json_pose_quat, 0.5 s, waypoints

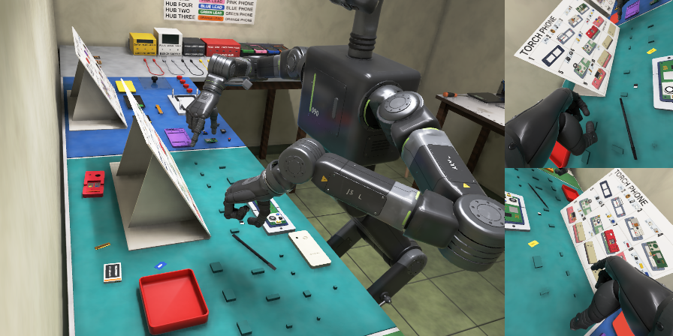R 332 -247 98, 0 0 -100, 76 65 0, 72, tips 15 -13 123, 16 106 124, 6 43 74, -10 40 66, -21 39 59. L 382 213 108, 0 0 -100, -65 76 0, 4, tips 17 -33 107, 18 -61 108, 6 -43 74, -10 -40 66, -21 -39 59. Base. Camera 705 871 634, -39 -79 -47, -92 38 12
{"right": {"position": [0.332, -0.247, 0.098], "rotation": [0.001, -0.421, -0.907, 0.000], "gripper": 0.072, "thumb": [0.015, -0.013, 0.123], "index": [0.016, 0.106, 0.124], "middle": [0.006, 0.043, 0.074], "ring": [-0.010, 0.040, 0.066], "little": [-0.021, 0.039, 0.059]}, "left": {"position": [0.382, 0.213, 0.108], "rotation": [0.001, 0.344, -0.939, 0.000], "gripper": 0.004, "thumb": [0.017, -0.033, 0.107], "index": [0.018, -0.061, 0.108], "middle": [0.006, -0.043, 0.074], "ring": [-0.010, -0.040, 0.066], "little": [-0.021, -0.039, 0.059]}, "base": [0.000, 0.000, 0.000]}

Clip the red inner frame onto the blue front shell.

{"right": {"position": [0.327, -0.244, 0.100], "rotation": [-0.002, -0.421, -0.907, 0.001], "thumb": [0.015, -0.013, 0.122], "ring": [-0.010, 0.040, 0.065]}, "left": {"position": [0.377, 0.216, 0.109], "rotation": [-0.001, 0.344, -0.939, 0.003], "thumb": [0.017, -0.033, 0.106], "index": [0.017, -0.061, 0.108]}, "base": [0.010, -0.008, 0.000]}
